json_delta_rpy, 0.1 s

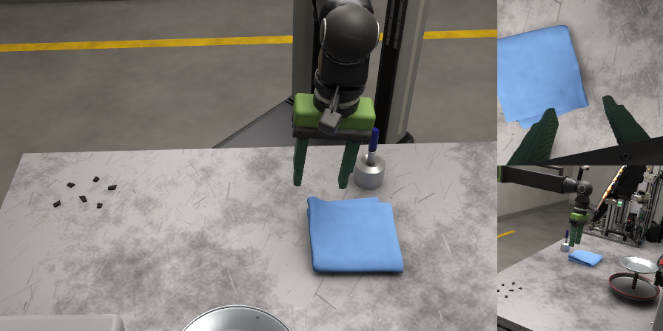R 657 555 95, 7 -7 -100, 69 -72 10, 60. Camera 1201 975 756, -50 -54 -68, -71 71 -4

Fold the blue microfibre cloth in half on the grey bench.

{"arm": {"position": {"x": 0.0, "y": 0.0, "z": -1.5}}}
